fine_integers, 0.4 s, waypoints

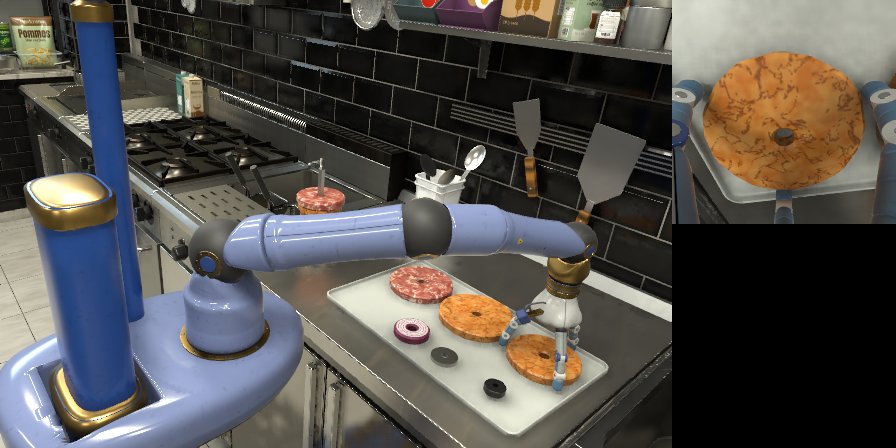R 576 -349 24, 0 0 -100, 67 75 0, 142, tips 0 -83 146, 70 40 146, -68 39 147. Base. Camera -312 -729 673, 59 69 -41, 78 -63 6
57576,-34904,2369,-11208,-29325,-18,14210,0,-8294,14607,6976,4017,14641,-6761,3895,14685,0,0,0

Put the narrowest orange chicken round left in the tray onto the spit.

57574,-34901,2374,-11207,-29324,-19,12444,0,-6850,14857,5486,3174,14892,-5739,3315,14935,21,-2,0
